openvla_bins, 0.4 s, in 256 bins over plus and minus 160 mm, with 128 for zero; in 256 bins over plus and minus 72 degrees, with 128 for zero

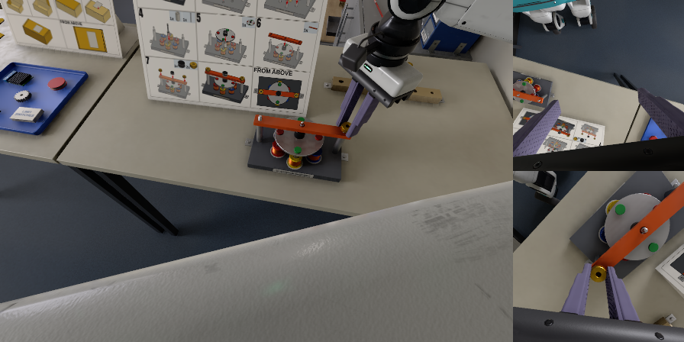R 200 -99 510, 0 50 86, -46 -77 45, 24. L -262 -166 127, 0 50 87, -97 21 -12, 128. Base. Head -14 60. Camera 510, 0 -50 -87

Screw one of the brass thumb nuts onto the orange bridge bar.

128 128 128 128 161 183 70 128 128 128 128 128 128 255 128 128 128 128 128
